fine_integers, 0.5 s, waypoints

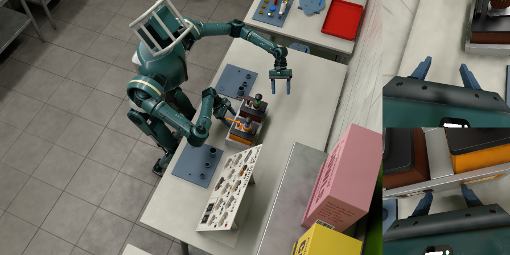R 423 -4 44, 65 0 -76, 0 -100 0, 70. L 617 211 130, 34 -61 -72, -90 -1 -43, 70. Base. Camera 664 -1018 1679, -22 46 -86, 91 41 -2
42312,-402,4415,-29445,-11,-10935,6994,61707,21121,13043,18196,-21045,11053,6972,0,0,0

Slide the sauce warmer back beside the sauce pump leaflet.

44377,-479,4469,-29446,-123,-10892,6992,61782,21147,12921,18200,-21037,11037,6972,21,2,1
